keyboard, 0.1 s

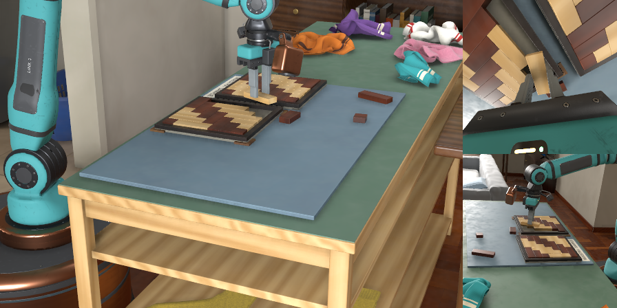R 65 540 1736, 0 100 0, 75 0 67, 29. Camera 612, 0 38 93, 100 1 0

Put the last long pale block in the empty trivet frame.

> a16 f2 w10 q4 x29
